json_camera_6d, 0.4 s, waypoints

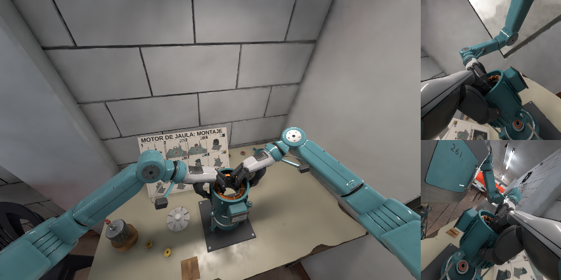R 111 157 480, -32 86 39, -91 -16 -38, 31, tips 15 24 124, 21 69 125, 4 70 126. L 15 173 459, 36 75 55, -89 45 -3, 30, tips 14 -25 124, 21 -69 125, 4 -71 125. Base. Camera 1431, 0 -77 -63
{"right": {"position": [0.111, 0.157, 0.480], "rotation": [0.262, 0.480, -0.837, -0.910, -0.165, -0.380], "gripper": 0.031, "thumb": [0.015, 0.024, 0.124], "index": [0.021, 0.069, 0.125], "middle": [0.004, 0.070, 0.126]}, "left": {"position": [0.015, 0.173, 0.459], "rotation": [0.271, 0.484, -0.832, -0.893, 0.448, -0.031], "gripper": 0.030, "thumb": [0.014, -0.025, 0.124], "index": [0.021, -0.069, 0.125], "middle": [0.004, -0.071, 0.125]}, "base": [0.000, 0.000, 0.000]}

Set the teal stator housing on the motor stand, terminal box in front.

{"right": {"position": [0.113, 0.192, 0.509], "rotation": [0.262, 0.479, -0.837, -0.905, -0.178, -0.386], "gripper": 0.016, "thumb": [0.020, 0.059, 0.111], "index": [0.020, 0.047, 0.117], "middle": [0.004, 0.057, 0.120]}, "left": {"position": [0.013, 0.209, 0.489], "rotation": [0.271, 0.485, -0.832, -0.891, 0.454, -0.026], "gripper": 0.015, "thumb": [0.019, -0.061, 0.110], "index": [0.021, -0.045, 0.116], "middle": [0.004, -0.058, 0.121]}, "base": [0.000, 0.000, 0.000]}
